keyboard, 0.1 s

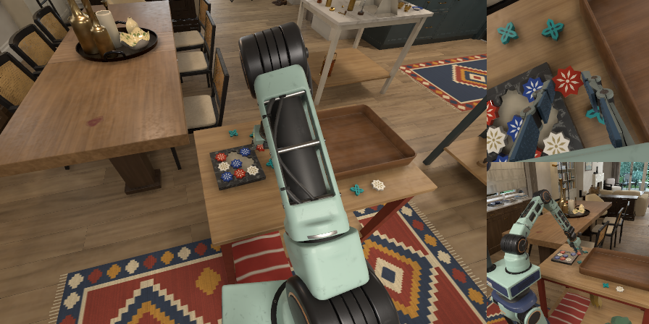R 80 687 677, -4 87 49, 99 -1 10, 48. Base. Camera 762, 0 76 65, 100 0 0

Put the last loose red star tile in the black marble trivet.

> a5 s6 q4 x10
